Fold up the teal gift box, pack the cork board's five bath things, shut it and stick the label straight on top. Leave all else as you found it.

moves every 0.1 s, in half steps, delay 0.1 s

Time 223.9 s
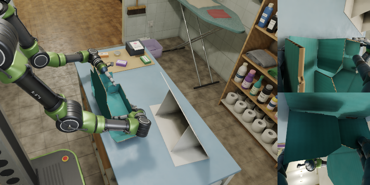C543 R490738462434548558433498425126t500425645i512575646m488575646e440674398 L470735516553567449529429437119t500568645i512433646m488431646e373679504

L503448490456496474500
R492510501i500468507m500509496 L503456492453494473500m500504501
Rm500508496 L503466490452490471500
Rt500503501m500508497 L504476488455488473500m500505501
Rm500507497 L503486486459484473500t500495500m500504502
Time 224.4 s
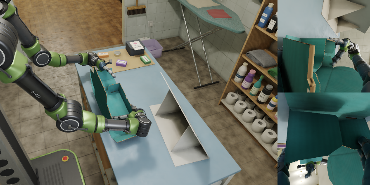C543 R490738463434548557434498425126t500425646i512575646m488576646e440674398 L471725515564540435518409462122t500568645i512430645m488428645e375679506

Ri500467507 L501502487470484477500t500491501i500505502m500507503
Rm500504498 L499518487480484482500t500492502i500512504m500515505
Ri500464508m500502498 L498526490489484487500t500484503i500522506m500525507
Rt500502500i500463508 L499528492494484490500t500481502i500526506m500530507
Rm500500499 L500528494496484491500t500474501i500533506m500536507
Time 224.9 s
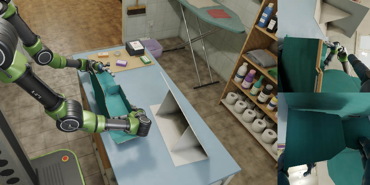C543 R490738462433549556435498424126t500426646i512577645m488579645e440674398 L471726515572525436512403477113t500555648i512427645m488424643e377678508

Rt500502500i500461509m500499500 L499526492496484489500t500480500m500534507
Rt500502501i500460509m500497501 L500524489496484489500t500487500i500528504m500531506
Ri500459509m500495503 L500520489496486489500t500491499i500526502m500530504
Ri500482502m500486507 L502512493496490491500t500486496i500532497m500536497
Ri500499500m500480510 L502502493500494494500t500475487i500536491m500541491
